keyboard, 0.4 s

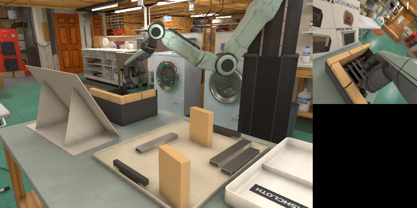R -98 211 1058, 8 100 -4, -89 9 44, 18, tips 20 38 148, 31 75 150, 8 75 150, -13 49 79. Base. Camera 370, 0 28 96, 100 2 0

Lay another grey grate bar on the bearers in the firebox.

> d93 r1 s65 q19 l1 ring 0 0 1
